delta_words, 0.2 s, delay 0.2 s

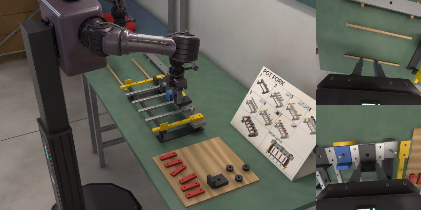R 61 969 1527, 0 100 0, 42 0 -91, 39. L -224 935 2001, 0 100 0, 51 0 -86, 31. Base. Camera 1084, -1 55 84, 100 3 0

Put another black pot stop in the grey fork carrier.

R down 12 near 1 ccw 1 close 39 L right 0 tipaway 0 B500500500
